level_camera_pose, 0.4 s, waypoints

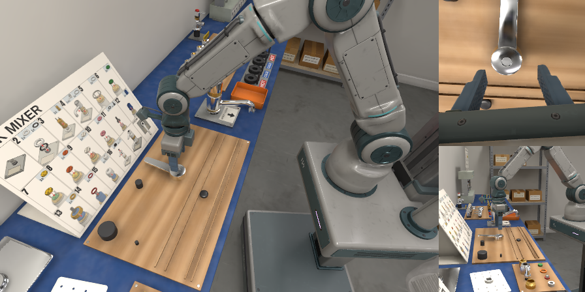R -72 566 444, 0 100 0, 17 0 99, 63. Camera 641, 6 75 66, 100 -9 0
R482641361500600500517500599063

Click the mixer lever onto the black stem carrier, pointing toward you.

R481647359500600500514500599063
